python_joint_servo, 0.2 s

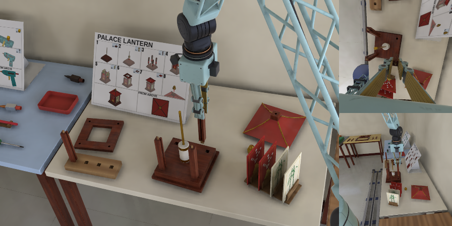R joints 43 39 114 1 26 -40, 550 -476 241, 2 -1 -100, -6 -100 1, 19. Torso joints 235. Base. Camera 166 568 1318, 31 -65 -70, -94 -34 -10
arm.servo_j([0.744, 0.685, 1.987, 0.017, 0.450, -0.701])
arm.gripper.move(0.019)
torso.move(0.235)
base.move(0.000, 0.000, 0.000)

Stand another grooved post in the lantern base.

arm.servo_j([0.749, 0.695, 2.000, 0.001, 0.450, -0.692])
arm.gripper.move(0.000)
